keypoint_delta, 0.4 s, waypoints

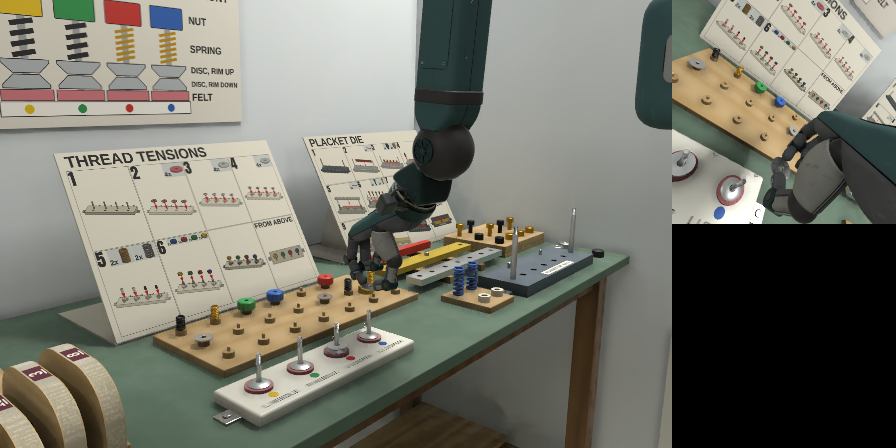R 50 265 826, -2 100 -1, -59 0 80, 10, tips 17 28 107, 18 63 108, 7 43 68. Camera 341, 0 20 98, 100 0 0

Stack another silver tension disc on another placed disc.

R500514468492499499497499491t500501499i500497499m500500501
